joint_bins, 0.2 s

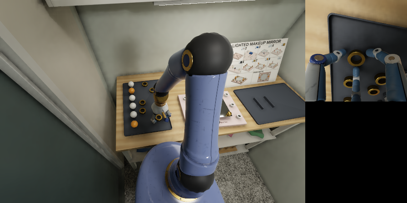R joints 4 23 12 131 -10 27 -54, 397 45 22, 0 1 -100, 33 94 0, 53, tips 0 -34 147, 30 17 147, -29 17 147. Torso joints 531. Base. Camera 13 140 706, 59 -9 -80, -15 -99 0

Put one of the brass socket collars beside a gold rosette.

128 128 128 128 128 128 128 95 128 128 128 128 128 128 128 128 128 128 128 128 128
